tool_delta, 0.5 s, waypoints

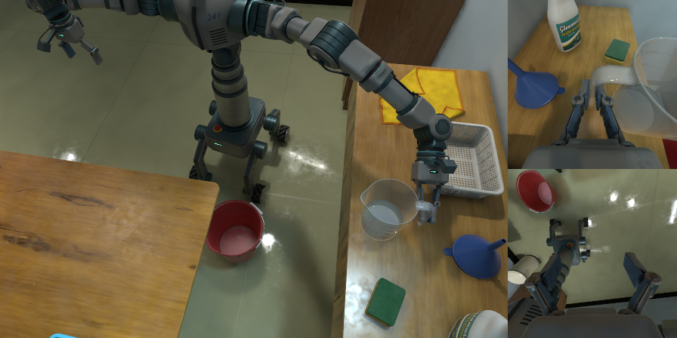R -579 686 835, 0 100 0, -93 0 36, 96. L 378 776 310, -11 47 -88, -99 1 13, 9. Base. Camera 1712, -5 86 51, 100 6 0

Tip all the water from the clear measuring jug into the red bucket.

R499500500500500500500 L517501490499500499491 B500500500
